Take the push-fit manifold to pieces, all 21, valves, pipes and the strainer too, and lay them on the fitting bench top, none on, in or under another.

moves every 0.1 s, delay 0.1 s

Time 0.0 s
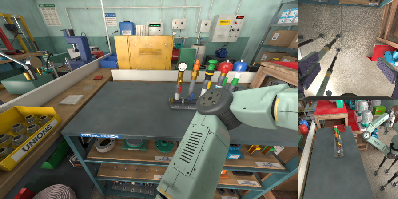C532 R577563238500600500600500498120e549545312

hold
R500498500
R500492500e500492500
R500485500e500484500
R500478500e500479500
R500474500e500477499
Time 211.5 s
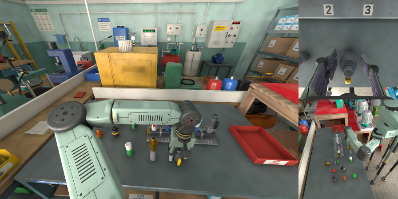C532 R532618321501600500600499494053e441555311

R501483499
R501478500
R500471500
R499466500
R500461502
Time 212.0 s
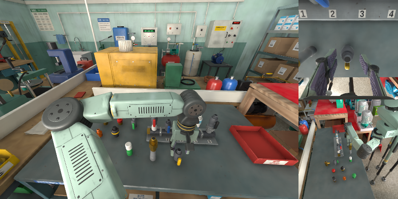C532 R532605321501600500600499494053e442551309

R502460506
R504463514
R507470523500500501492
R510481530
R511490533500500500500
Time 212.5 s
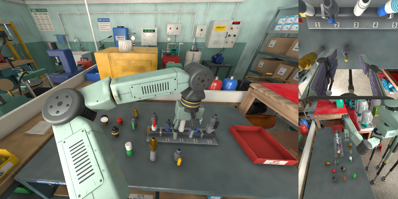C532 R534586328500600500600500494047e446543309

R510496532e516497510
R510498531
R510499530
R509500528
R507505525
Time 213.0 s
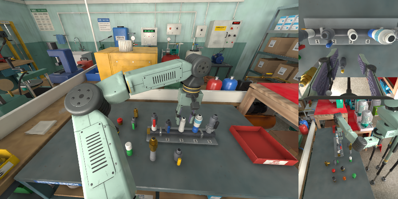C532 R540584345500600499600500493045e456543316

R506510521
R505515516
R504519510
R502520504
R501518501
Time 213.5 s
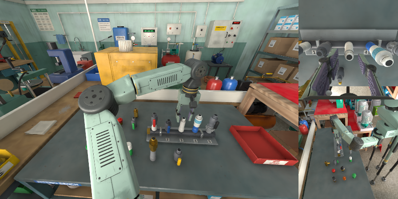C532 R543591354500600500600500494045e461546320

R500516500
R501514500
R500513500
R500511500
R500508500
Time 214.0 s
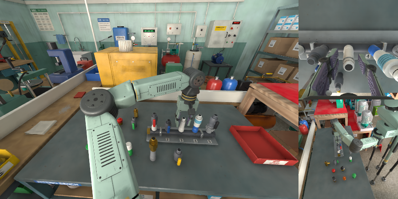C532 R543599354500600500600500493046e460550321

R501506500
hold
hold
hold
R500500499500500500467
hold
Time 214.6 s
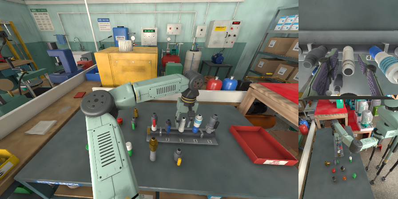C532 R543602354500600500600500494046e459552322

hold
hold
hold
hold
hold
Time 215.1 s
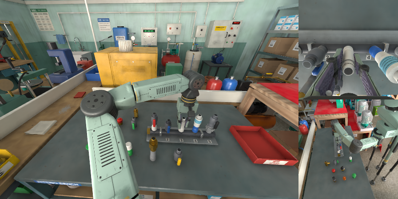C532 R543602354500600500600500494024e459552322

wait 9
R500499500
R500498501
R500497501
R500495501
R500494500
R499493500
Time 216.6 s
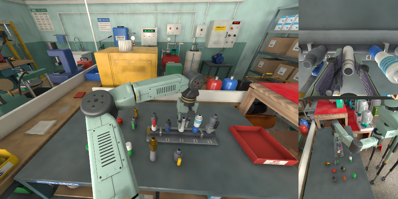C532 R543601354500600500600500494023e459551321

R499495500
R499498501
R500498500
R500497500
R500496500
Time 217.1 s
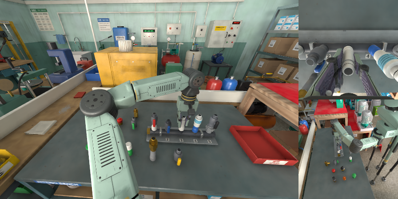C532 R543599354501600500600499494023e459551321

R500495501
R500495500
R500495500
R500495500
R500495500
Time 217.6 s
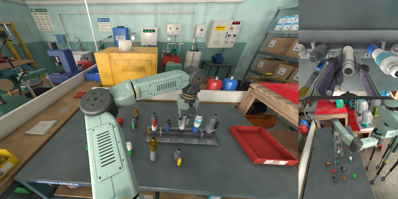C532 R543597354500600500600500494023e460549321

hold
hold
hold
R500494501
R501490504
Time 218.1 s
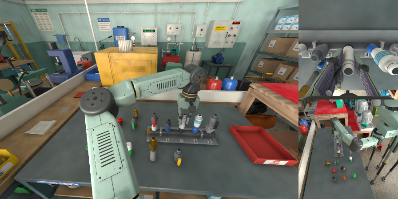C532 R543595354500600500600500494023e460549321

R502491513
R501495522
R501498529
R501499533
R502501540
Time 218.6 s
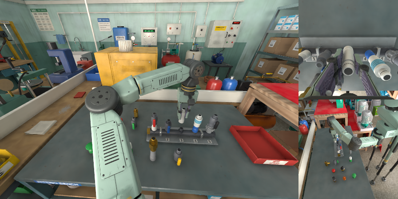C532 R543592363500600499600500494023e464548323

R503504543
R502507542
R501509537
R501515528
R502522521
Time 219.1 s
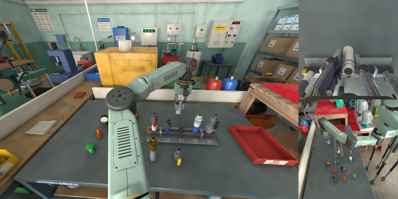C532 R544594384500600499600500494023e476552328

R501524512
R500524506
R499520502
R499516501
R500511501
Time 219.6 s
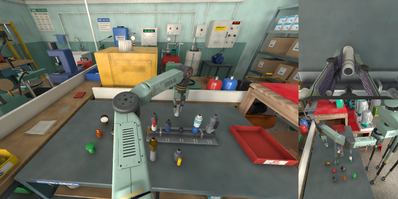C532 R545606391500600500600500494023e478558331

R500508500
R500504500
hold
hold
hold
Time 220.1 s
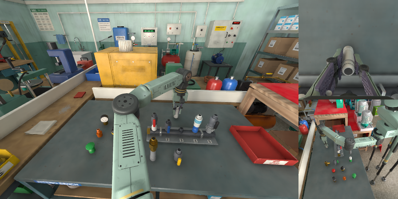C532 R545610391500600500600500494023e478560331

R500501500
R500502500
R500503500
R500502499
R500502499
hold
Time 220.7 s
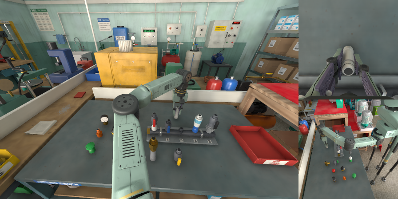C532 R545611391500600500600500494023e477561331

R500502500
R500502500
R500502500
R500502500
R500503499
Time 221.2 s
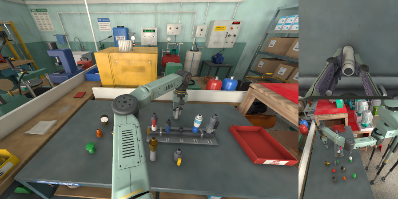C532 R545612391500600500600500494023e477561331

R499503499
R499502500
R500500500
hold
hold
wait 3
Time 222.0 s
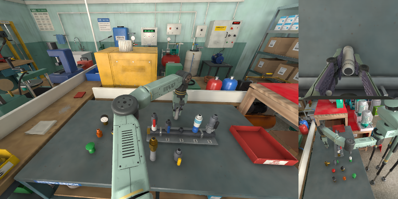C532 R545613390500600500600500494023e477561331

R500500500500500500523
hold
hold
hold
hold
hold
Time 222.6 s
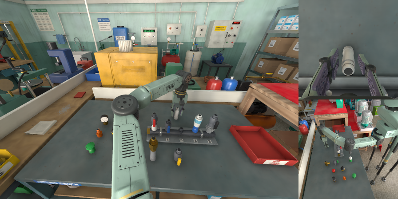C532 R545613390500600500600500494047e477561331

hold
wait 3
R500494500
R500488500
R500480500
R499474500
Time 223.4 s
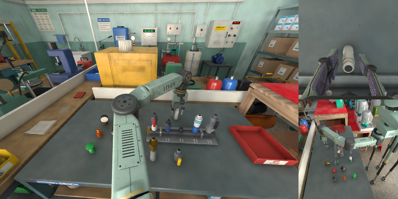C532 R545610390500600500600500494046e477560331

R499468500
R501464501
R506461497
R511460492500500500508
R522468483
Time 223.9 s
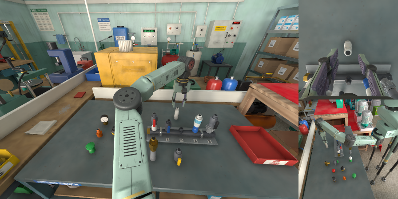C532 R545592390500600500600500494046e481552329

R532478475
R535486471
R533488470
R531490471
R529491473
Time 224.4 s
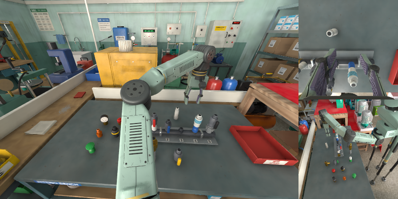C532 R561580377500600500600500493054e489545328

R527493473
R524496473
R521498472
R517500474
R514504476
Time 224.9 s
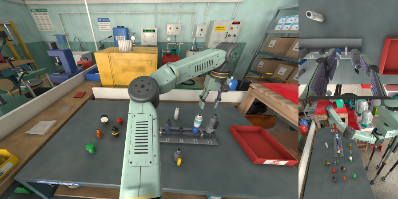C532 R575577362500600500600500494054e495542327

R510510479
R506516486499500500500
R504520493
R502521497
R501521499
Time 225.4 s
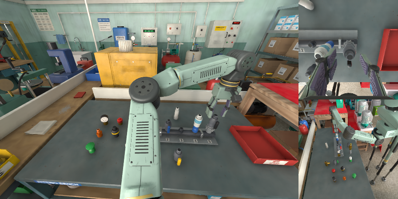C532 R580583352500600500600500494054e496543328

R500518500
R500516501
R501513501
R501510501
R501508500
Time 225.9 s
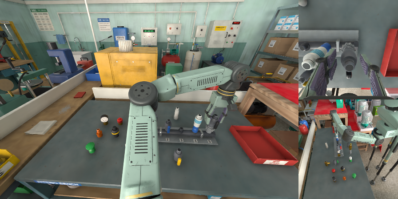C532 R581593352500600500600500494054e494548330

R500506499
R500504500
hold
R500500500
hold
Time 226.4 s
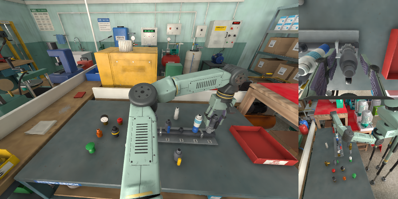C532 R581595352500600500600500494054e494549330

R500499500500500500469
hold
R500500501
hold
hold
hold
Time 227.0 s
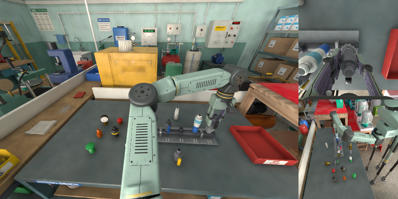C532 R581595352500600500600500494034e494549330

hold
hold
hold
hold
R501499500500500503500
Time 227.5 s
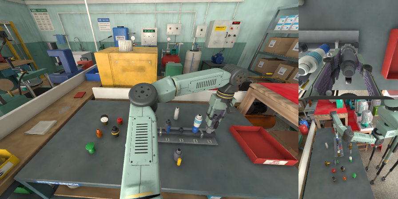C532 R581595352500600500600500494033e494549330

R503499500500500506500
R503498500501500507500
R504498500501500507500
R504498500501500507500
R504498499500500507500
